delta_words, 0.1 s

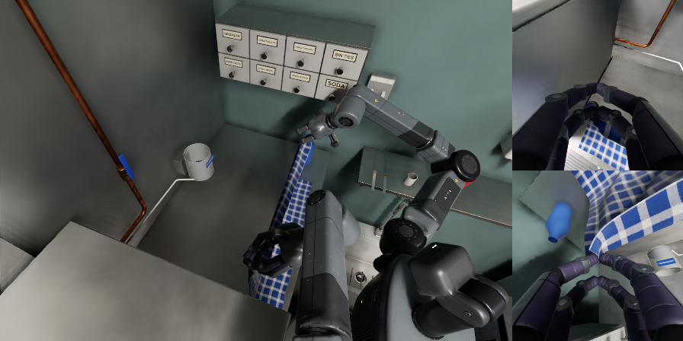R 206 733 802, -38 79 48, -78 0 -63, 0, tips 22 -8 177, 22 12 177, -22 6 178, -22 -6 178. L 5 731 276, -76 65 -6, -6 2 100, 0, tips 23 5 177, 22 -8 178, -22 -10 177, -22 9 177. Camera 1078, 1 77 64, 100 -1 0

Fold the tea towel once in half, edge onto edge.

R left 31 down 32 away 12 tipnear 1 tipright 1t500520489i500469484m500469482r500531482 L left 30 down 32 away 12 tipnear 1 ccw 1 tipleft 1t500474485i500539476m500535480r500464479
